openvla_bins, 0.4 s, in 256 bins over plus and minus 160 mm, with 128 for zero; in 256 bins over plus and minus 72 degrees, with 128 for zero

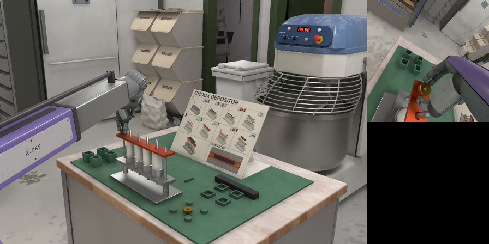R -227 28 1433, 0 96 29, -46 -26 85, 34, tips 15 23 122, 23 71 123, 6 72 123, -8 29 67, -17 30 58. Base. Camera 1550, 0 -95 -30

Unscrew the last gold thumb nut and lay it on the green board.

128 128 128 127 209 153 96 128 128 128 128 128 128 128 129 128 128 129 134 128 129 134 128 128 128
